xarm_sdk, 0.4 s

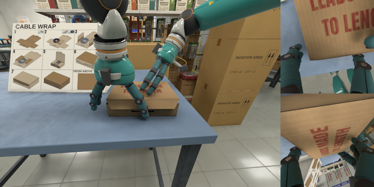R 496 -200 923, 3 61 -79, -88 39 26, 126, tips 0 -73 145, 12 71 146, -12 70 146. L 444 -92 892, 17 -6 -98, -62 -78 -6, 126, tips 0 75 146, 12 -74 147, -12 -74 147. Base. Head -25 27. Camera 191 -39 1067, 81 -38 -46, -42 -91 0
right.set_servo_cartesian([495.6, -200.2, 922.8, 161.8, 33.3, -124.0])
right.set_gripper_position(850)
right.move_thumb(0.0, -73.4, 145.0)
right.move_index(11.5, 70.6, 146.2)
right.move_middle(-11.5, 70.1, 146.2)
left.set_servo_cartesian([444.0, -91.7, 891.9, -176.4, -9.8, -38.8])
left.set_gripper_position(850)
left.move_thumb(0.0, 75.0, 145.5)
left.move_index(11.5, -74.3, 146.7)
left.move_middle(-11.5, -74.0, 146.8)
base.move(0.0, 0.0, 0.0)
head.move(-24.9, 27.1)

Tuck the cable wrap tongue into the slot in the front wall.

right.set_servo_cartesian([489.6, -196.3, 918.9, 163.6, 33.5, -122.5])
right.set_gripper_position(742)
right.move_thumb(0.0, -54.4, 149.0)
right.move_index(11.5, 70.4, 146.2)
right.move_middle(-11.5, 70.2, 146.1)
left.set_servo_cartesian([451.3, -94.0, 890.2, -176.4, -10.1, -37.0])
left.move_thumb(0.0, 71.8, 147.1)
left.move_index(11.5, -74.2, 146.7)
left.move_middle(-11.5, -74.7, 147.1)
